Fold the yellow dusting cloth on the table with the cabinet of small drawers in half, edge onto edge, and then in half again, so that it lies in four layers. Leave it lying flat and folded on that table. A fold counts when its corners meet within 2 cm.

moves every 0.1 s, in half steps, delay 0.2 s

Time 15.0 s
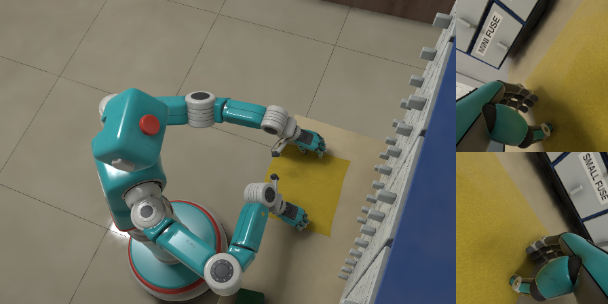C565 R504814345501600500595500469030t511512582i514551583m502552582r492551580l482553572e463776303 L518813389514599496407515532026t509485581i514449583m503449583r492449580l482447572e446786414

R469504511 L469506509505500519500t501507501e503488506
Rt500498501m501499501 L483504505504500510500t501508501e500494500
Rt500497501 Lt501508501
hold
Rm500499501 L494504503t501507500
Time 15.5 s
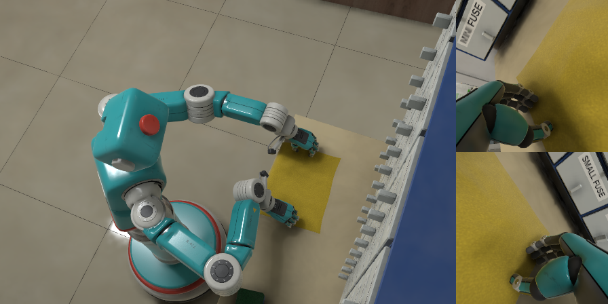C565 R498813347501600500595500468029t511512582i514551583m503552583r492551580l482553572e463776303 L513813391501600501406500533027t510487582i514449583m503450582r492449580l482447572e446783415

Rt499496500m500499501 Lt501507500
Lt500507500
Lt500507500
Rm500499501 Lm500498501
hold
Lt500506501
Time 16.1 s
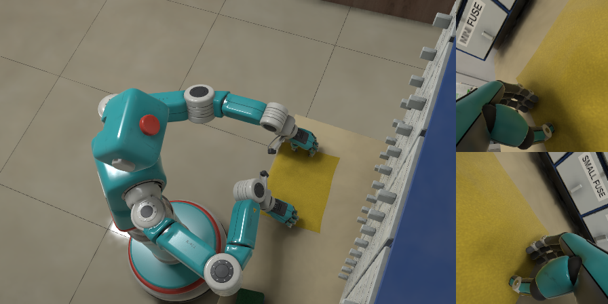C565 R498813347501600500595500468031t510510582i514551583m503551583r492551580l482553572e463776303 L513814391501600500406500533030t510490582i514450582m503450582r492449580l482447572e446783415

Rt499504500i500495500m500494500r500495500l500494500 Lt500498501i500504500m500503501r500505500l500506500
Rt500505500 Lt500496501m500504501
Rr500494500l500494500 Lt499495500i500504500m500504500r500505500l500506500
Rt500505500i500495500m500495500r500494500l500494500 Lt499494499i500504500m500505500r500505500l500506500
Rt500505500m500495500r500494500 Lt499493499i500504500m500505500r500505500
Rt500505500i500495500r500494500l500495500 Li500504500m500505500r500505500l500505500
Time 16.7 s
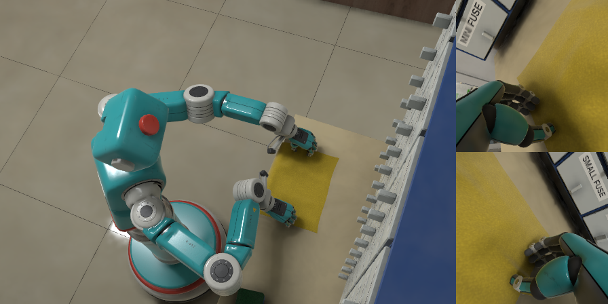C565 R498813348500600500595500469023t510512582i514546583m503544582r492545581l481546572e463776303 L513813391500600501405500533023t510488582i514454583m503455582r492455580l481454572e446783415

Rt500506500i500495500m500496500r500494500l500495500 Lt500495500i500504500m500504500r500506500l500505500
Rt500507499i500495500m500496500r500494500l500495500 Lt500496500i500504500m500504500r500506500l500505500
Rt500507499i500495500m500496500r500494500l501495500 Lt500496500i500504500m500504500r500506500l500505500
Rt500508499i500495500m500496500r500494500l501495500 Lt501496500i500504500m500504500r500506500l501505500
Rt500506500i500495500m500496500r500494500l500495500 Lt501495500i500504500m500504500r500506500l501505500
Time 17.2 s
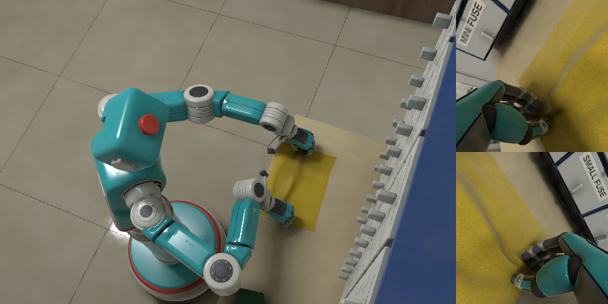C565 R498814348500600501595500469012t510516582i514539583m503537582r492536581l481538572e463776303 L513813391501600500406500533011t509482582i514460582m503462582r492463581l481462572e446783415

Ri500495500m500496501r500494499l500495500 Li500504500m500504500r500506500l501505500
Rt500504500i500495499m500496500l500495500 Lt500495500i500504500m500504500r500505499l500505500
Rt500505500i500495498m500496500 Lt500495500i500504500m500504500
Rt500506500i500495498m500496500l501498500 Lt500494500i500504499m500504500l501502500
Rt501503499i500499500m499500500 Lt500493500i500505499m500505500l501501500
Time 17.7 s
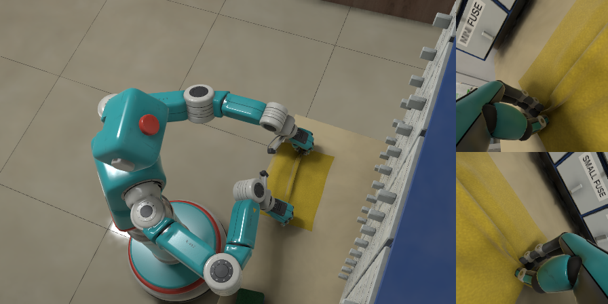C565 R498813348500600501595500469001t510521582i514532582m503532583r491529580l482531572e463776303 L513813391501600500406500533002t510478582i514466583m503467583r492471580l482469572e446783415

Rt501510497i499496499m500498499
Rt502516494i499493497m500496498 Lt500497499
Rt502517494i499491496m501495498 Lt501490497i499503499m500502498
Lt501484495i499505498m500504498
Rt502517494 Lt502478492i499508496m501505497
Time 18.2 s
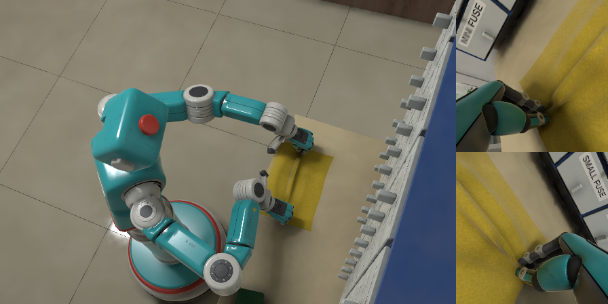C565 R498813348500600501595500469000t509522582i514531582m502531583r492528580l482530572e463776303 L513813391501600500406500533000t510478583i514468583m503469583r492472580l483470572e446783415

hold
Li499509496
hold
hold
hold
R504482499497500494500 L504484501497500494500
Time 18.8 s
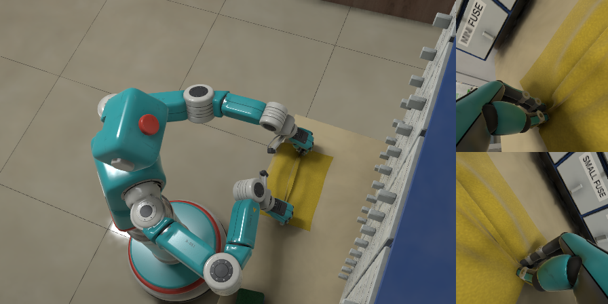C565 R498813348500600500595500469000t509523582i512532582m503531583r492528580l482530572e463776303 L513813391501600500405500533000t511476583i517467583m505468583r492472580l483470572e446783415

R514460502496500490500 L512462502494500487500e503476504
R519446503496500486500 L516446501493500481500e501466506
R517444503496502485500e508478513 L515444504492500477500e497472509
R517452503496502485500 L515452506492500473500e498486511
R521460505496500486500 L517462505489500469500e496492515
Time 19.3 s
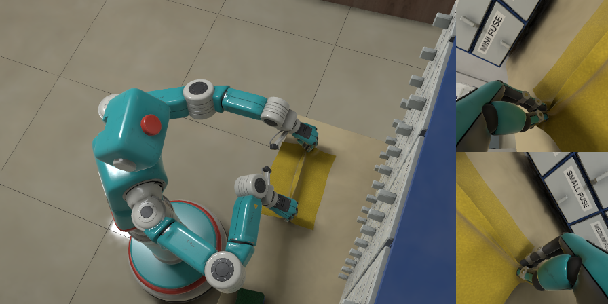C565 R502804348508600497594491468000t509523582i512532582m503531583r492528580l482530572e464773304 L518804391513599496406513532000t511475583i517467583m505468584r492472580l483470572e446777417

R523468504494500487500 L517468503489500467500e495498517
R523470504494500485500 L517470503488500465500
R521472503496500485500 L517474505488500463500
R521474503496500485500 L515476506486500464500
R521476503496502486500 L515478504486500464500
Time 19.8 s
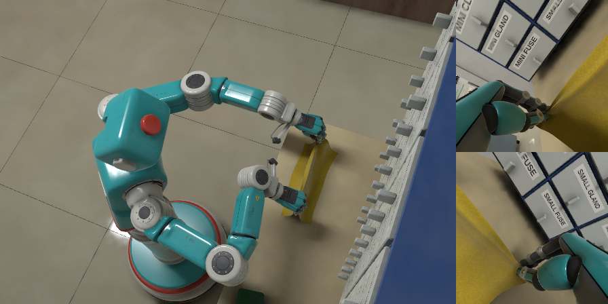C565 R509796349521598493592478469000t509523582i512532582m503531583r492528580l482530572e465770307 L525795392541590486415543530000t511475583i517467583m505468584r492472580l483470572e445777422

R521476503496502486500 L515480504488500463500
R519478503496500486500 L515482504488500463500
R517480503494500489500 L512482502488500465500
R515482504496500488500 L508486501489500469500
R512484502496500490500 L506486501492500475500
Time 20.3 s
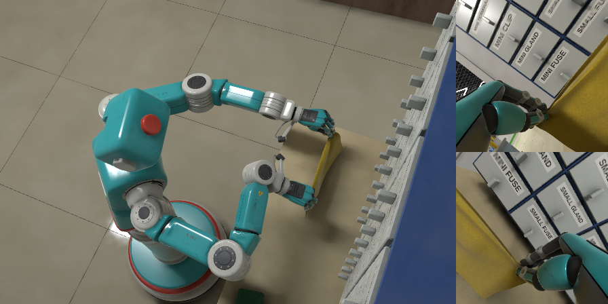C565 R516790349532594489589466469000t509523582i512532582m503531583r492528580l482530572e467768309 L531790393567570477434571523000t511475583i517467583m505468584r492472580l483470572e445782421

R506490501 L500490502496500485500
hold
hold
hold
hold
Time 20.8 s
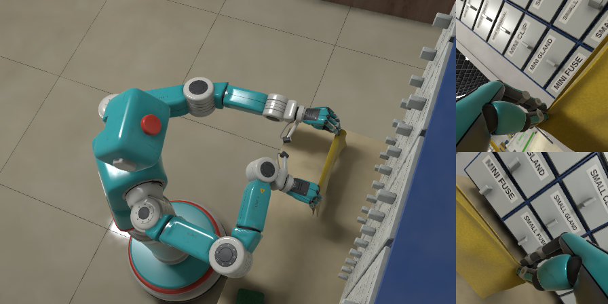C565 R518788349536592487587462470000t509523582i512532582m503531583r492528580l482530572e467768310 L534788393575561474443579521000t511475583i517467583m505468584r492472580l483470572e445781419

hold
hold
hold
hold
hold
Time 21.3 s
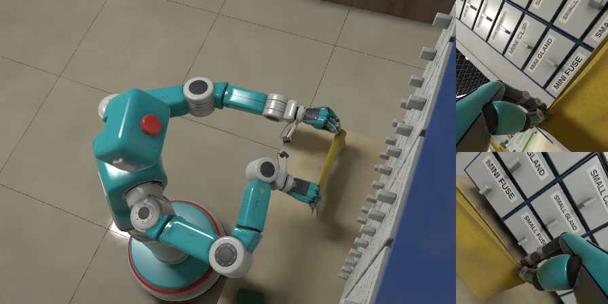C565 R518788349536592487587462470000t509523582i512532582m503531583r492528580l482530572e467768310 L534788393575561474443579521000t511475583i517467583m505468584r492472580l483470572e445781419

hold
hold
hold
hold
hold
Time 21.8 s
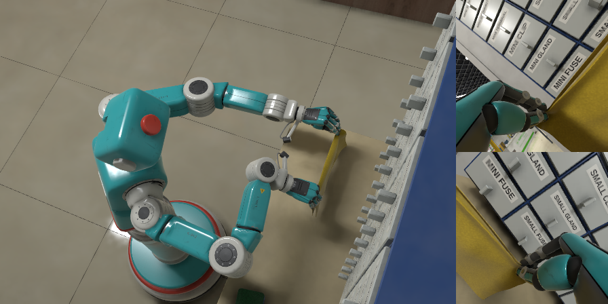C565 R518788349536592487587462470000t509523582i512532582m503531583r492528580l482530572e467768310 L534788393575561474443579521000t511475583i517467583m505468584r492472580l483470572e445781419

hold
hold
hold
hold
R492502503499500496500 L486502500504500514500
R486508504499500494500 L482508501508500527500
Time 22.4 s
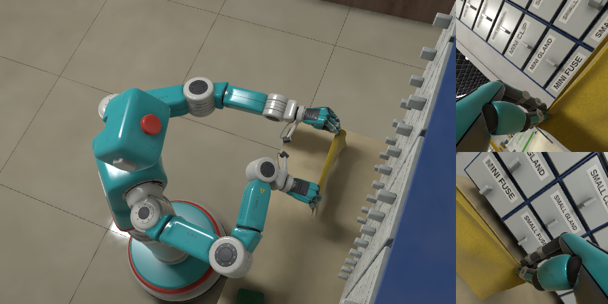C565 R518788349536592487587462470000t509523582i512532582m503531583r492528580l482530572e467768310 L534788393575561474443579521000t511475583i517467583m505468584r492472580l483470572e445781419

R479514505497500492500 L474510504512500535500
R471518509496500490500 L466512505512500535500
R456520515496500486500 L451516512512500535500e490476538
R441524522496500485500 L438522518511500529500e480480556
R441534522496500490500 L436536520504500510500
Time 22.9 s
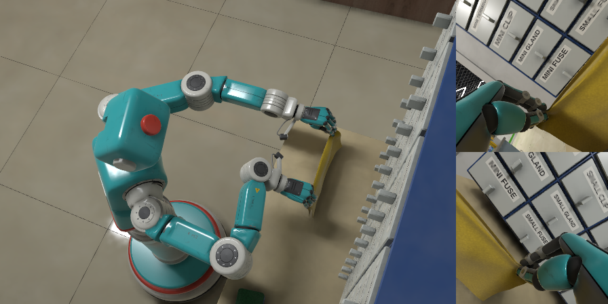C565 R513791351542590486585456470000t509523582i512532582m503531583r492528580l482530572e468770310 L529791394557580480425561526000t511475583i517467583m505468584r492472580l483470572e444775425

R450540518497500496500 L446544517497500492500
R471530509 L465530508496500488500
hold
R496500499
hold
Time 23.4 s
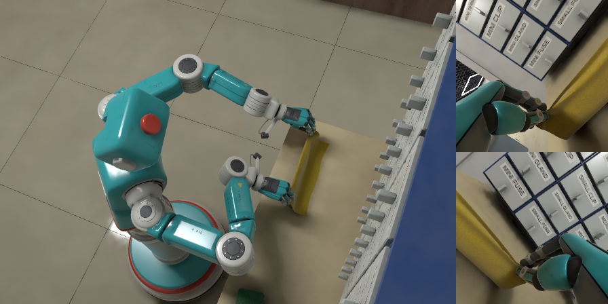C565 R502799355548586483582450472000t509523582i512532582m503531583r492528580l482530572e469773313 L518799398555582482423558527000t511475583i517467583m505468584r492472580l483470572e438780437

hold
hold
R496498503 L492498501
hold
R496496501
L494500499
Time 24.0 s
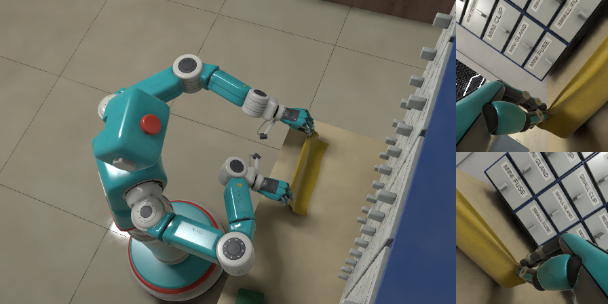C565 R502799355547587484582450472000t509523582i512532582m503531583r492528580l482530572e470773313 L517799398555582482423558527000t511475583i517467583m505468584r492472580l483470572e438780437

R496498501
hold
L496498501
hold
R492504503500500502500 L490504502
R483514507503500508500e504500510 L479516505498502498500
R473524508504500514500e504502512 L471526509497502494500
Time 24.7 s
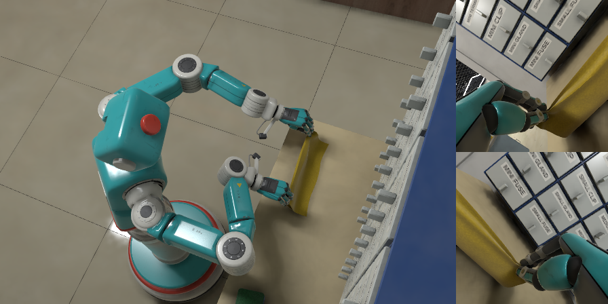C565 R502799355547587484582450472000t509523582i512532582m503531583r492528580l482530572e470773313 L517799398555582482423558527000t511475583i517467583m505468584r492472580l483470572e437781438

R467530511504500515500e506506513 L465532512497500492500
R467532511506500515500e506510511 L463534512499500494500
R467530511506500515500e506508511 L463532512499500494500
R469528511504500515500e506504511 L467528509497500494500
R473526508504500514500e504498515 L471526509497500494500
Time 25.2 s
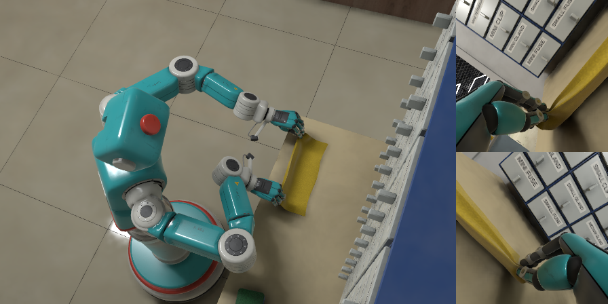C565 R495806358536592488587461469000t509523582i512532582m503531583r492528580l482530572e471775316 L510806401558579480426561526000t511475583i517467583m505468584r492472580l483470572e431791443

R481518505504500510500e503494508 L479518507
L488508504500500498500
L496502501
R498498500
hold
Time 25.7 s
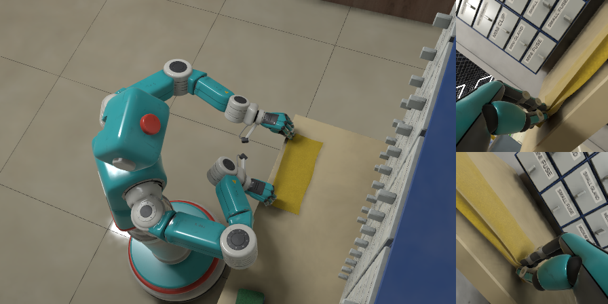C565 R490811359528595490590470469000t509523582i512532582m503531583r492528580l482530572e471774317 L505811402561576479428564525000t511475583i517467583m505468584r492472580l483470572e426796445

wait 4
Rt503515495i501492497m500497498r500502501l499501500 Lt500483494i496507497m498505497r500498501l499498500
Rt502506498i502500500m499505500r499507501l498507501 Lt500494498i497500500m497498499r499493501l497492501
Rt501496499i503511500m499512500r499516501l498514501 Lt499506499i498490501m498489500r499484501l498485501
Rt501492499i502513500m499514500r500516500l500515500 Lt500511499i500487500m499488500r500484500l500485500
Rt501490500i502516499m500512500r501510500 L498498500t500513499i500487499m500486499r501490500
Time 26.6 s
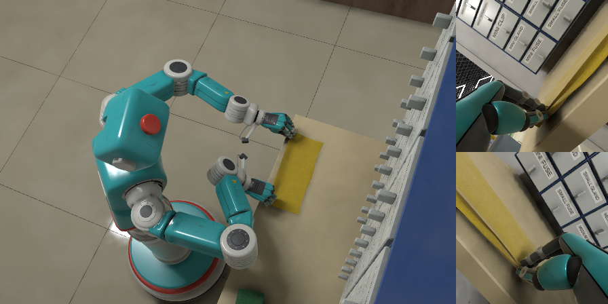C565 R490811359529595490590470469000t509523582i512532583m503533583r491532581l481533573e471774317 L505811402561577479428564525000t510474583i514465583m503467583r491468581l481466573e426796445

Rt500494501i500509500r501506499 Lt500508500i500492499m500493499r501494499l501494499
Rl501504499 Li500498500
hold
Ri500499500l500502500 Li500501500r500499500
hold
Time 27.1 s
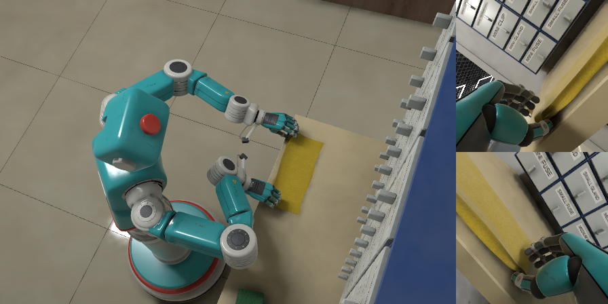C565 R490811359529595490590470469023t510515582i514548583m503547583r492546580l482547572e471774317 L505811402561577479428564525022t510485582i514452583m503453582r492453580l481452572e427796445

hold
R492478501503500504500 L486478502504500512500
R488462504504500510500e498476498 L475458506507500521500
R491466506504496512500e497474496 L469458509507500517500
R495480509504492510500 L471470511504498510500
R502488510501486508500 L474478512501498506500
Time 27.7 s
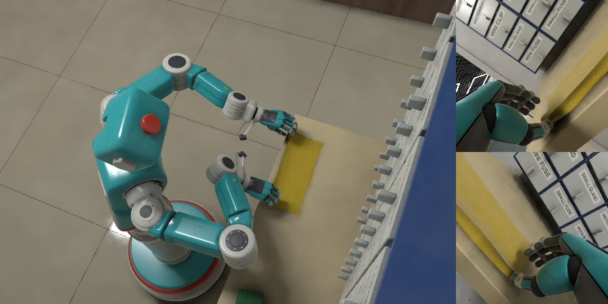C565 R489806360524597492591474468022t510515583i514547583m503547583r492547580l481549572e471770317 L502806403554582482422557527022t510485582i514453583m503453582r492453580l481452572e426787448

R506490511501482508500 L475476510501498504500
R506490511501476508500 L473478510501496504500
R508490511501470508500 L475480510501496504500
R510492513501466506500 L475482510501496504500e486480512
R512494514501464506500 L477484510502496502500
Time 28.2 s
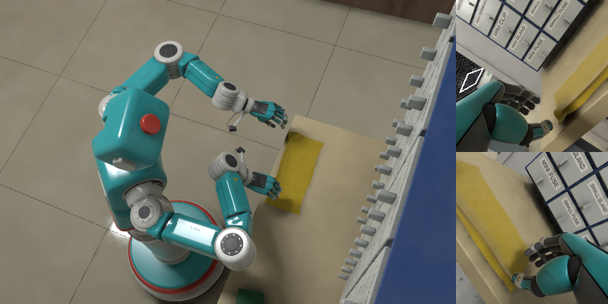C565 R490804363518598497597482484022t510515583i514547583m503547583r492547580l481549572e469769313 L495800407550585484419552526022t510485582i514453583m503453582r492453580l481452572e422783452

R514494512501462506500 L477486510502494502500
R514494512499462506500 L479486509500494502500
R514494512499462504500 L481486509500494502500
R514496512499460504500 L481488509500494502500
R514496512499460504500 L483490507500496502500
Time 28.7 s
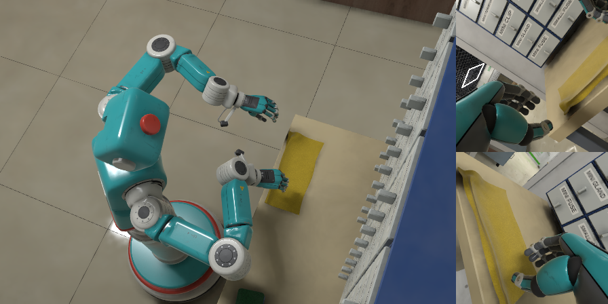C565 R494802366512599502598488517022t510515583i514547583m503547583r492547580l481549572e467770308 L490796409549586487417550523022t510485582i514453583m503453582r492453580l481452572e419779455

R512496512499462504500 L483490507500496502500
R514496512499462504500 L483490509500494500500
R514496510499462504500 L483490509500494500500
R514496510498462502500 L485492508500494502500
R514496512498460502500 L485492506500496502500
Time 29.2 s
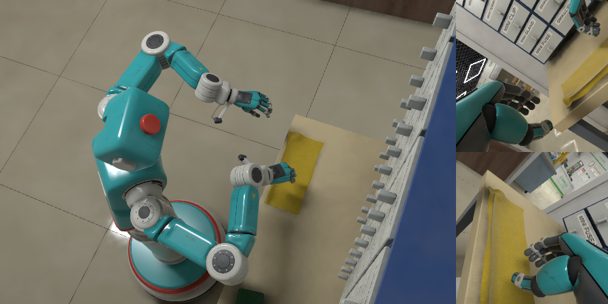C565 R498802369507600504586492550022t510515583i514547583m503547583r492547580l481549572e466771307 L486794412548587490415549519022t510485582i514453583m503453582r492453580l481452572e416778457

R514498512496460503500e508494515 L485492506500496500500e496498501
R512496512496462503500 L485492506500494500500e492494503
R512496512496462503500 L485490506500494500500e492494503
R512498512496462503500 L485490506500494502500
R512498510498462500500 L485492508
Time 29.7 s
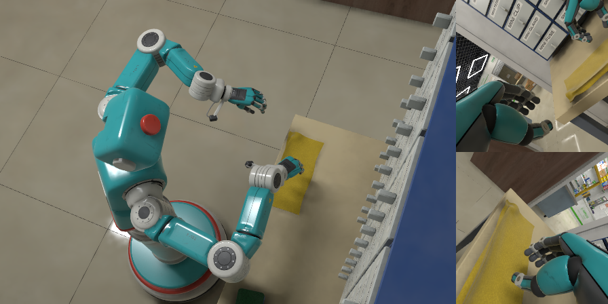C565 R502801373503600503564496577022t510515583i514547583m503547583r492547580l481549572e467769309 L483792413548588492414548515022t510485582i514453583m503453582r492453580l481452572e413776458

R512496510498464500500 L485492506500496500500
R509496509496470501500 L487492506500496500500
R507496509496476501500 L488494504500496502500
R503498506498486500500 L492496501
hold
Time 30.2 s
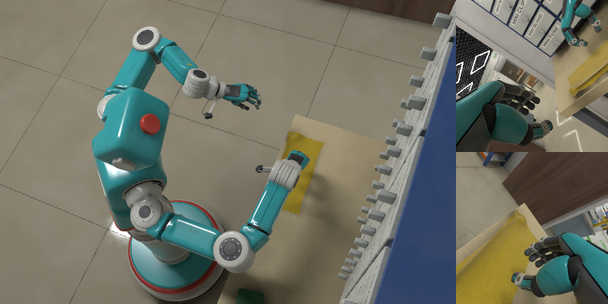C565 R506800375500600501537499593022t510515583i514547583m503547583r492547580l481549572e470770315 L480790415547588494413547511022t510485582i514453583m503453582r492453580l481452572e411775459

L496498501
hold
hold
hold
hold
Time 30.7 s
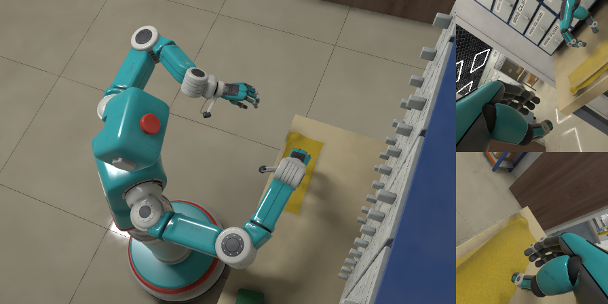C565 R507800376500600500533500594022t510515583i514547583m503547583r492547580l481549572e470770316 L479790416547588495412547511022t510485582i514453583m503453582r492453580l481452572e410775459

R498500498
R497500496
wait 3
R494510503500502500500t500489500i500511500m500511500r500511500l500510500
R495524507500504500500t500488500i500512500m500512500r500512500l500511500
R495532507500506500500
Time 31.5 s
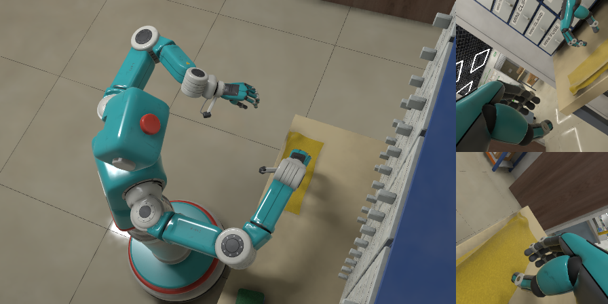C565 R506801376500600500534500594025t510513583i514549583m503549583r492549580l481551573e470771315 L479790416547588495412547511022t510485582i514453583m503453582r492453580l481452572e410775459

R493530507500506500500l501504499
R495526505
R496524503
R498520500
R498518498
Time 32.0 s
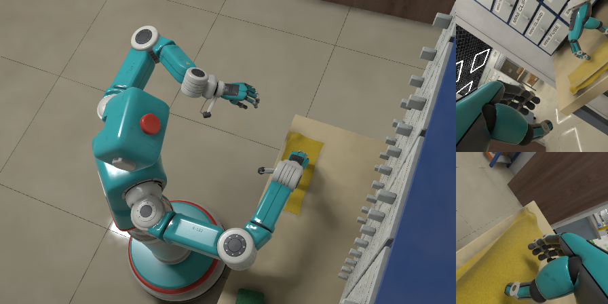C565 R506809377500600500537500593046t510503583i514559583m503559583r492559580l482560572e471774316 L479790416547588495412547511022t510485582i514453583m503453582r492453580l481452572e410775459

R498516498
R496514499
R496512501
R498508500
R498506500i500499500r500497500l500498501
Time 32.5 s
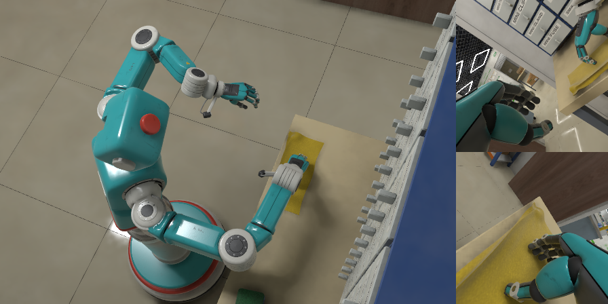C565 R506813377500600500537500593046t509503583i514559583m503559583r492559580l482561571e471775316 L479790416547588495412547511022t510485582i514453583m503453582r492453580l481452572e410775459

Rt501506500i500496500m500498500r500494500l500494501
Rt501512500i500493500m500497500
Rt501516499i500492500m500496500l500496500
Rt501513499i500493500m500496500r500497500l500497499
R498506498t501508499m500496500r500496500l500496500
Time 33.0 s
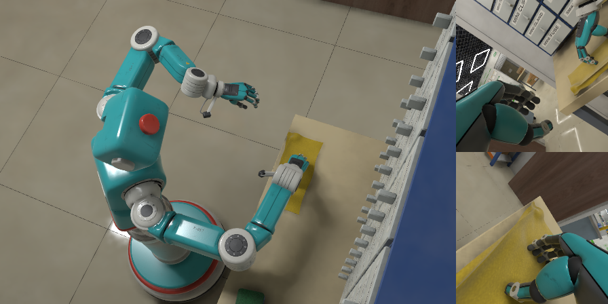C565 R506813377500600500537500593039t509507582i514554583m503556582r492553580l482554572e471776316 L479790416547588495412547511022t510485582i514453583m503453582r492453580l481452572e411775459

Rt501504499i500495499m500495500r500493500l500493500
Ri500495500m500495500r500493500l500494500
Rt500500501i500496500l500495500
Rr500497500l500497500
Rm500498500r500498500l500498500
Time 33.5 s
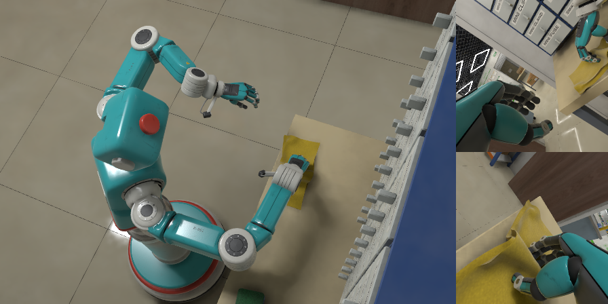C565 R506814377500600501537499593025t510514581i514548582m503550582r492545580l482547572e471776316 L479790416547588495412547511022t510485582i514453583m503453582r492453580l481452572e411775459

Ri500498500r500498500l500498500
Rm500498500r500497500l500498500
Ri500498500l500498500
Rt501506498i500495499m500497500l500498500
Rt501512497i500493499m500496500r500499500
Rt501514496i500492498m500496499r500499500
Rm500496500r500499500l500499500
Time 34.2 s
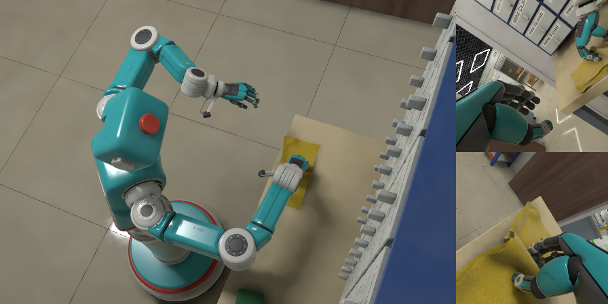C565 R506814377500600500537500593016t510518581i514543582m503545582r492541580l482542572e471776316 L479790416547588495412547511022t510485582i514453583m503453582r492453580l481452572e411775459

Rt501506498i500495499m500497500r500498500l500498500
Rr500497500l500497500
Rt500504499m500498500l500497500
Ri500496499r500498500
Rm500498500r500498500l500498500
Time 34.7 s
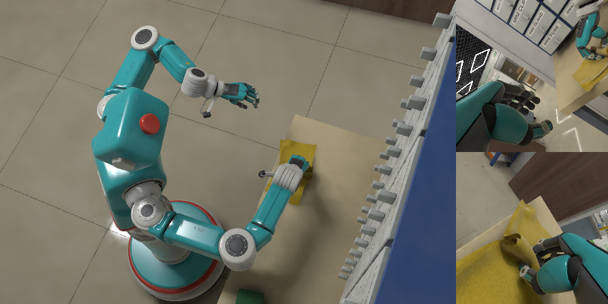C565 R506814377500600501537499593003t511527579i514538581m503540581r492538580l482539572e471776316 L479790416547588495412547511022t510485582i514453583m503453582r492453580l481452572e411775459

Rt501505498
R498490500500500500500i500496499m500498500r500498500
R501472504502500500500i500495499l500499500
R504456510506500497500t500506499m500498500l500499500
R506448513506500497500m500498500r500499500
R511444520510500496500i499495499r500499500l500499500
R517440530513500494500t500507497i499494498m500497499r500498500l500498500
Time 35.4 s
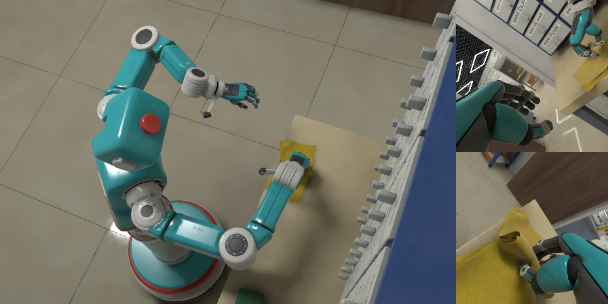C565 R507808379501600503537497593002t511527580i514537582m503539582r492536580l482537572e471773317 L479790416546588495412547511022t510485582i514453583m503453582r492453580l481452572e410775459

R524438539519500491500t500508497i499493498m500496499r500498500
R527436544521500491500r500498500l500498500e511482543
R527442542519500493500t501508497
R522450537517500493500i500492498
R514468524513500494500t501509497m500496499r500499500l500499500
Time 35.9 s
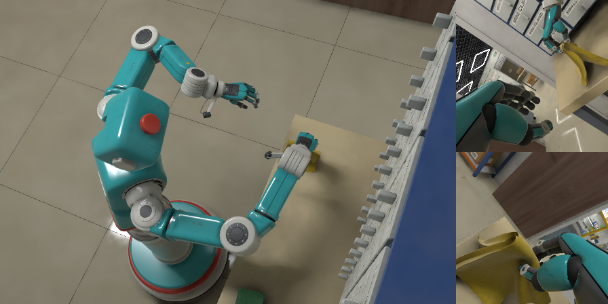C565 R514792388507598517536481591001t511527580i514538582m503538582r492534580l482535572e473769325 L479790416547588495412547511022t510485582i514453583m503453582r492453580l481452572e410775459

R504486510i500492497
Rt501510496i499492497r500498500l500499500
Rt501511496i499491497m500496499l500498500
hold
Rm501496498r500499500
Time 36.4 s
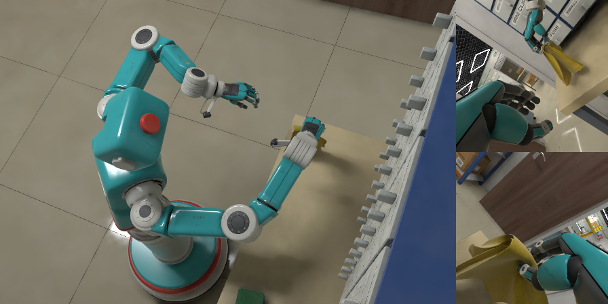C565 R517786393510597524536474590001t511526581i514537583m502537583r491532580l481533572e474768328 L479790416547588495412547511022t510485582i514453583m503453582r492453580l481452572e410775459

Rt501512495m501495498r500498500
Ri499491496
hold
hold
hold
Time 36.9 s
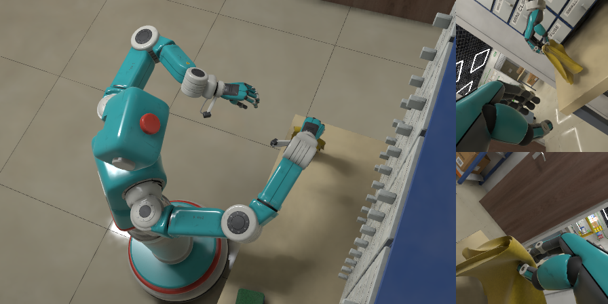C565 R517786393510597524536474590001t511526581i514537583m503537583r491530581l481532572e474768328 L479790416547588495412547511022t510485582i514453583m503453582r492453580l481452572e410775459

hold
hold
hold
hold
hold
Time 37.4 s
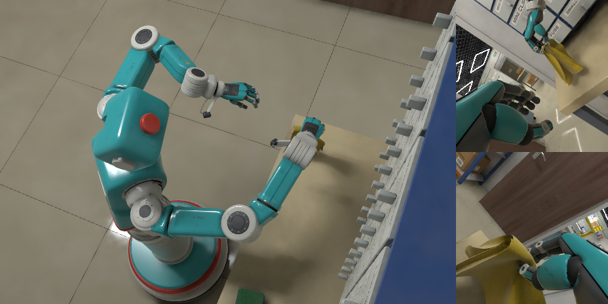C565 R517786393510597524536474590001t511526581i514537583m503537583r491530581l481532572e474768328 L479790416547588495412547511022t510485582i514453583m503453582r492453580l481452572e410775459

hold
hold
R491514481508500497500
R484528464517500493500
R478528449523500492500
R473522444523500490500
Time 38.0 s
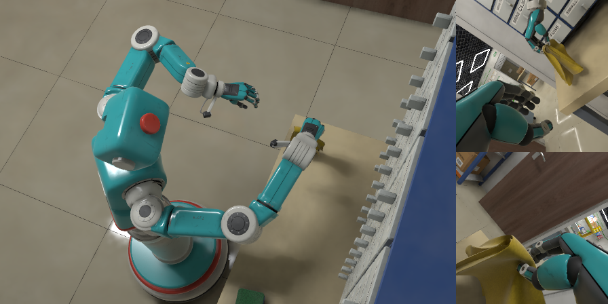C565 R516788391511595528535470589001t511526581i514537583m503537583r491530581l481532572e473771322 L479790416547588495412547511022t510485582i514453583m503453582r492453580l481452572e410775459

R473524442519500491500
R475528443517500493500
R478534449517500493500
R479536457517500493500
R486526474512500496500
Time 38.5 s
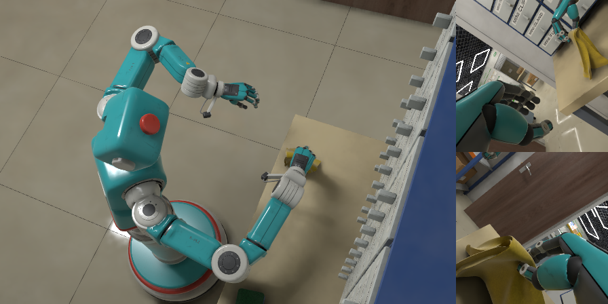C565 R510796377518588545532452581001t511526581i514537583m503537583r491530581l481532572e464779304 L479790416547588495412547511022t510485582i514453583m503453582r492453580l481452572e410775459

hold
hold
hold
hold
hold
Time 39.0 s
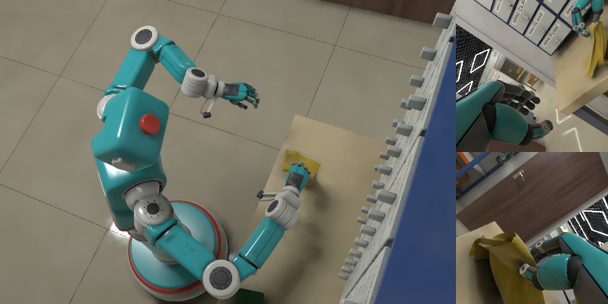C565 R508800372520584550531446578001t511526581i514537583m503537583r491530581l481532572e461781301 L479790416546588495412547511022t510485582i514453583m503453582r492453580l481452572e410775459

hold
R496498503
hold
hold
R498498500
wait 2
R492486489
R486476476498500500500
R483478466
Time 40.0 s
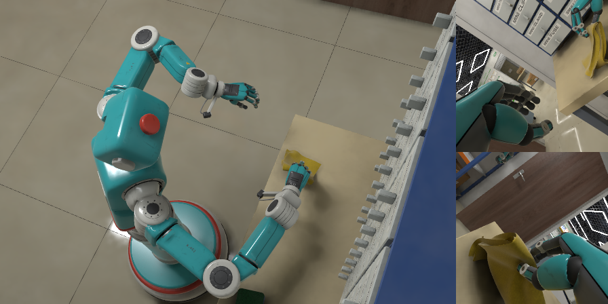C565 R508800372520584550531446578001t511526581i514537583m503537583r491530581l481532572e461781300 L479790416546588495412547511022t510485582i514453583m503453582r492453580l481452572e410775459

R482488462498500500500
R481498458
R481502456
R480514461504500499500
R483524466506500497500
